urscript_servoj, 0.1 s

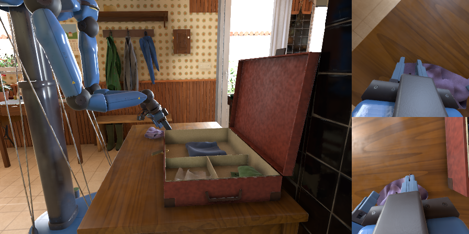R joints -32 5 87 -6 -62 30, 517 35 58, 48 19 -85, 11 -98 -16, 2. L joints -16 -9 99 -23 -70 52, 459 190 33, 43 25 -87, 52 -85 1, 31. Torso joints 705. Base. Camera 505 -1019 388, 5 97 -24, 100 -6 -2
servoj([-0.5636, 0.0926, 1.5257, -0.1109, -1.0823, 0.5178]) # right
rq_move(250) # right
servoj([-0.2831, -0.1622, 1.7318, -0.3958, -1.2241, 0.9052]) # left
rq_move(171) # left
set_torso([0.705])
set_base([0.000, 0.000, 0.0000])

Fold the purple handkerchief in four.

rq_move(253) # right
servoj([-0.2973, -0.1635, 1.7130, -0.4036, -1.2118, 0.9274]) # left
set_base([0.000, 0.000, -0.0003])
